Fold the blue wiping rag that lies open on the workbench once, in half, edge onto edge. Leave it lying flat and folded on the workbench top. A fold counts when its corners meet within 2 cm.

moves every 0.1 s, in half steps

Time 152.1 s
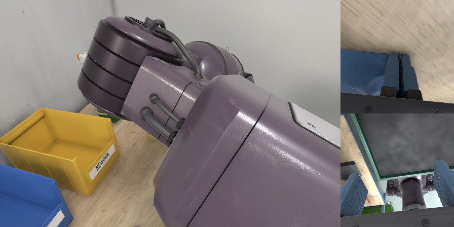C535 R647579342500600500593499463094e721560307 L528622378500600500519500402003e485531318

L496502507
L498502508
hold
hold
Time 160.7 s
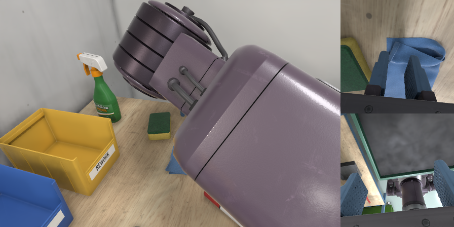C535 R647578342500600500593500463094e721559306 L502612405500600500593500463026e494530326

L494514499500506500500
L491522496500512500496
L489528496500514500500
L492530498500512500500
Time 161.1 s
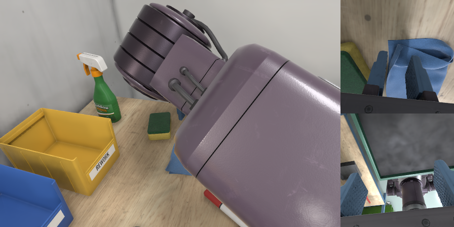C535 R647578342500600500593499463094e720560307 L501616404500600500590500457029e494531327

L496528499
L500522500
hold
hold
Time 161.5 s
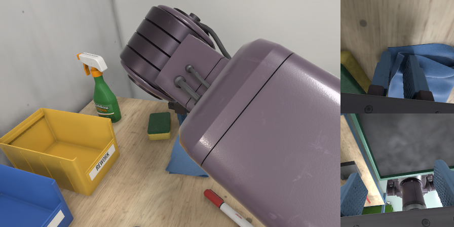C535 R647578342500600500593499463094e720560307 L500621404500600500589500454022e495532329

L500500500
L500500500500500500490
hold
L500500500
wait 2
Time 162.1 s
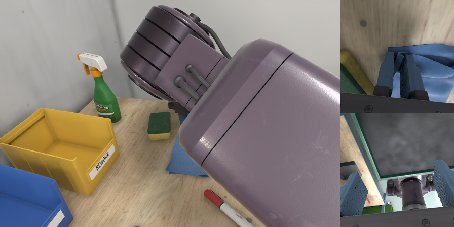C535 R647578342500600500593499463094e720560306 L500621404500600500589500454012e495532329

hold
L500500500500500500495
L502500498
L502500498500500500495
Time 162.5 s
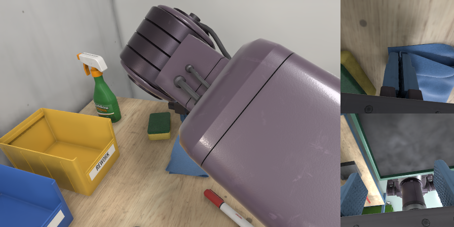C535 R647578342500600500593499463094e720560306 L500621404500600500589500454004e495532329

hold
hold
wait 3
L500486500500498500500
L498472498500494500500
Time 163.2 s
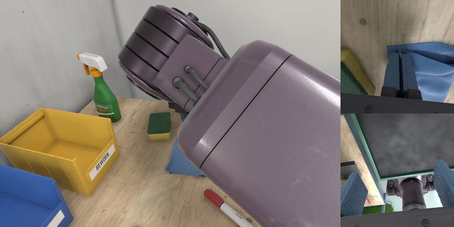C535 R647579342500600500593499463094e720560307 L500619404500600500589500455002e495532328

L495460493500488500500e476496477
L492460490500484500500e473500474
L488464491500480500500
L485468495500480500500
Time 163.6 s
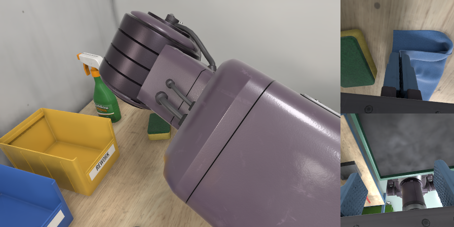C535 R647578342500600500593499463094e720560307 L498611402500600500594500466002e490532323

L491482496500486500500
L496494499
hold
hold
hold
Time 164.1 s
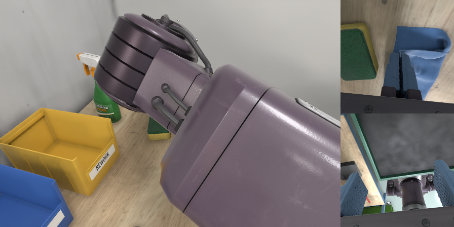C535 R647579342500600500593499463094e720560307 L497609402500600500595500470002e489532322

L493502503500484500500
L488504508500468500500
L485508511500460500500
L490508510500464500500
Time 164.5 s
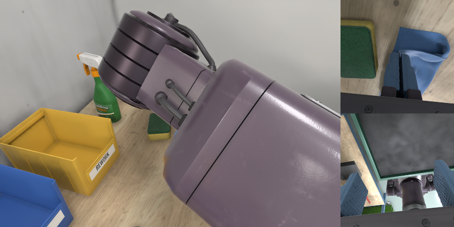C535 R647579342500600500593499463094e720560307 L496610403500600500599500488002e490531323

L494506507500476500500
hold
hold
L498500500
hold
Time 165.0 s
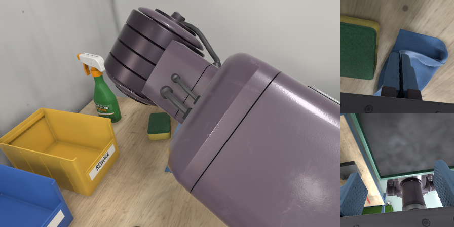C535 R647578342500600500593499463094e720560307 L495611404500600500600500498002e491531325

hold
L499512504500504500500
L496524507500508500500
L498532510500510500500
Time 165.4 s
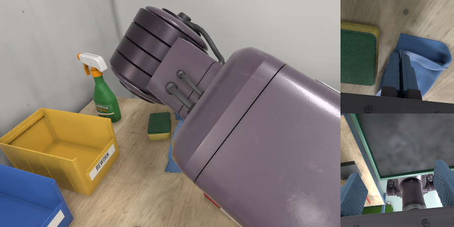C535 R647579342500600500593499463094e720560307 L494614405500600500600500494002e493532326

L497532512502510500500
L498528510502508500500
L499526506500506500514
L497516503500502500508
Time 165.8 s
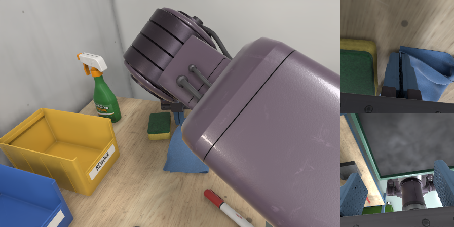C535 R647578342500600500593500463094e720560307 L494620406500600500599500489002e496533330

L495506503
hold
hold
hold
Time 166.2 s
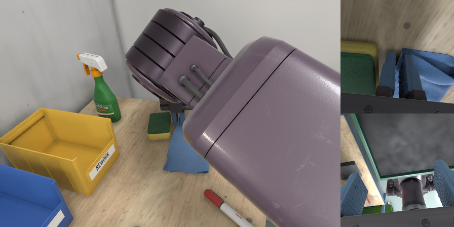C535 R647578342500600500593500463094e720560307 L493620407500600500599500489010e496534330

hold
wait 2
L500484498
L502470498500502500507
L508458502500506500500
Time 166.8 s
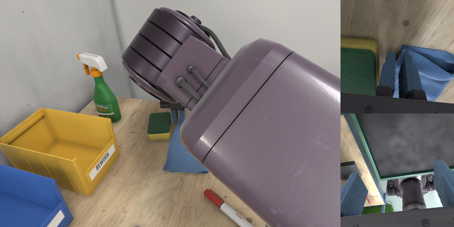C535 R647579342500600500593499463094e720560307 L494617406500600500599500489010e495533329

L515458505500512500516
L521464509500516500500
L520474511498516500500
L515486507500510500500
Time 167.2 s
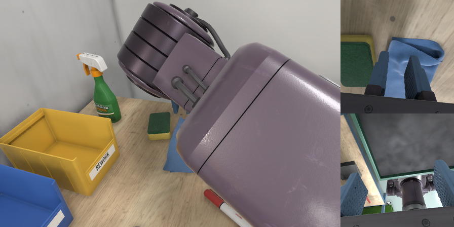C535 R647579342500600500593499463094e720560307 L497610408500600500598500479026e495531328

L505496503500504500500
hold
hold
hold
hold
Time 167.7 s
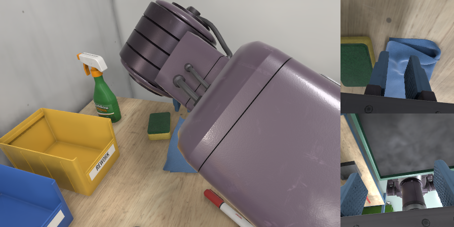C535 R647578342500600500593500463094e720560307 L498609408500600500597500477026e496531328

L514504493500498500497
L528508486500496500492
L539512480500492500500
L542516478500492500493
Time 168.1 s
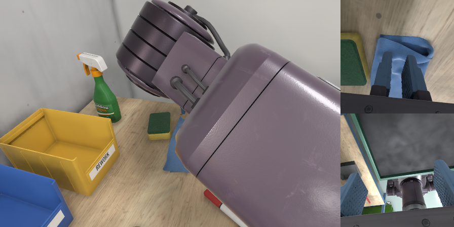C535 R647578342500600500593500463094e720560307 L503611406500600500598500480018e495530327

L542522478500492500500
L537528481500492500500
L528532492
L516534501
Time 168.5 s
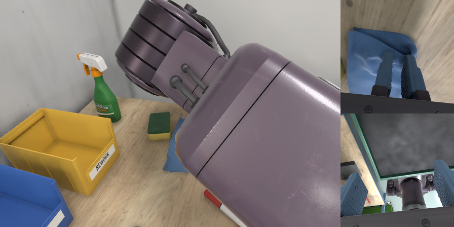C535 R647578342500600500593499463094e720560307 L510616402500600500599500485016e495530327

L509530508
L503522507
L501510504
hold
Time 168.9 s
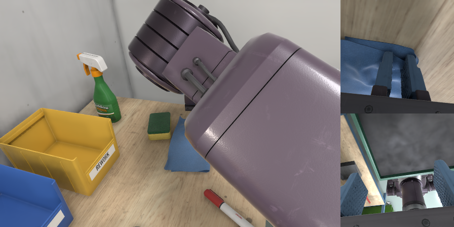C535 R647578342500600500593499463094e720560307 L511621404500600500599500485016e498531330

hold
hold
L498478500500500500504
L495452497500500500533
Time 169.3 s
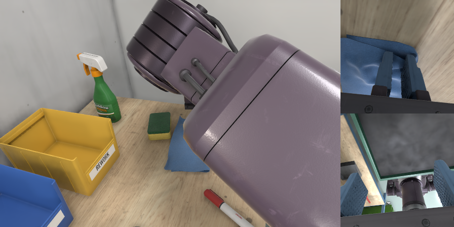C535 R647579342500600500593499463094e720560307 L511619404500600500599500485016e498530330

L484432488
L473428476500504500540
L464438468498504500538
L464454466498504500500
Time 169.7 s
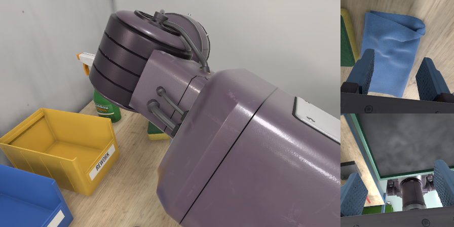C535 R647578342500600500593500463094e721560307 L505604399500600500599500483068e488530320

L478476477
L492492490
hold
hold
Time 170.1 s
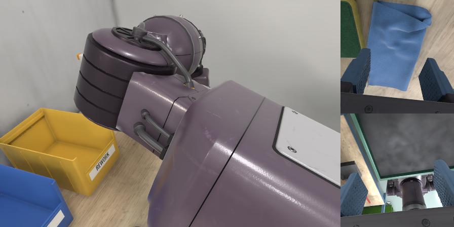C535 R647579342500600500593499463094e720560307 L503602397500600500598500482070e483533316

L492486480500500500507
L485472456500500500518
L480462432e439558430
L478460424498500500524
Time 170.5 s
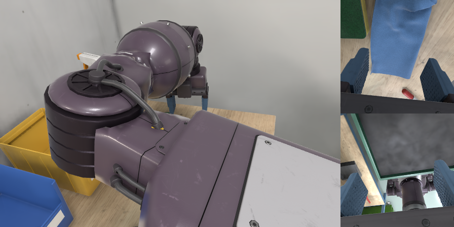C535 R646578342500600500593500463094e721560307 L500596387500600501598500482081e475540307

L475460417498500500500
L475462415
L474468411
L477472409
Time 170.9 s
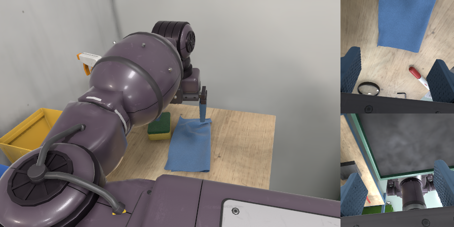C535 R646578342500600500593500463094e720560307 L495588369500600501598500482094e466553291

L477478409498500500500e476536421
L476482411e482510420
L480486422e487500428
L484490439e492496441
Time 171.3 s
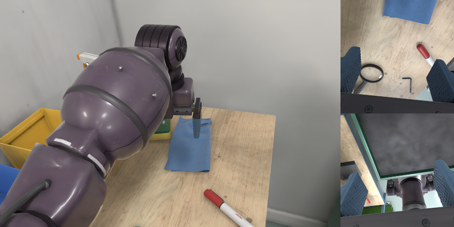C535 R647578342500600500593500463094e720560307 L490585352500600501598501483094e462558275

L493496468e495494464
L497500487
hold
hold
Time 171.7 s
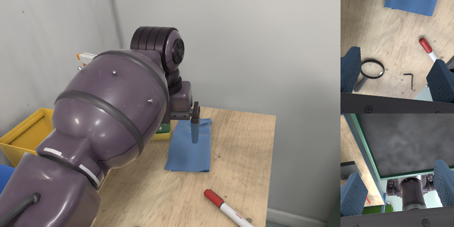C535 R647578342500600500593499463094e720560307 L490584349500600500598500483094e461557271

hold
hold
L494522509500500500480
L489546522500498500460
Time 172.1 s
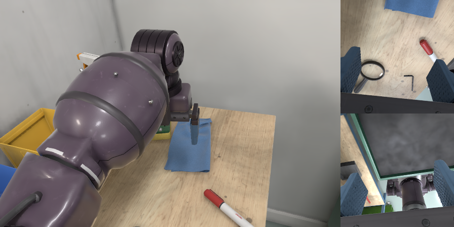C535 R647578342500600500593500463094e720560307 L489587350500600500598500483094e461557271

L485568532500496500460
L482576537500496500460
L480580535500496500460
L480576535500498500460
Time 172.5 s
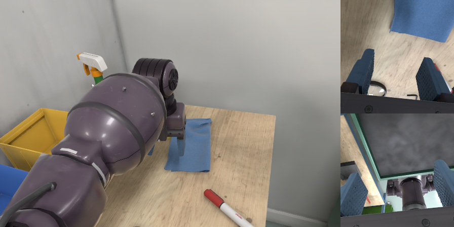C535 R647578342500600500593500463094e720560307 L485603358500600499599500485055e462558275

L485566532502498500463
L489552524502498500500
L493528513
hold
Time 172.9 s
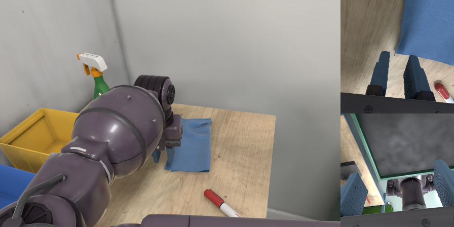C535 R647578342500600500593499463094e720560307 L484612362500600500599500486024e462559279

hold
L500500500
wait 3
L499512504500504500503e501492504
L496526507500508500496
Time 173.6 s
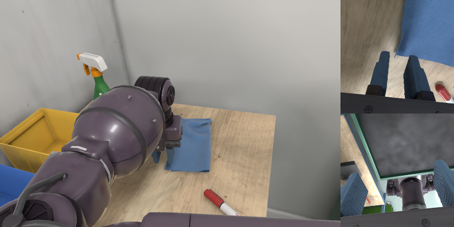C535 R647578342500600500593500463094e720560307 L483613362500600500599500484024e462558280

L496534509500510500500
L498532508500510500500
L500526502
L500522500500502500490
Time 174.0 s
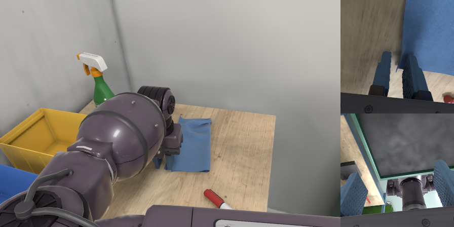C535 R647578342500600500593499463094e720560307 L483619364500600500598500479020e463558282

L502512498
L504504499500500500495
L506500499
L506500499
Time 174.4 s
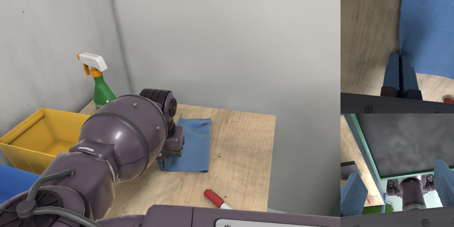C535 R647578342500600500593500463094e720560307 L484621363500600500598500479003e463559282

hold
hold
L500500500500500500495
hold
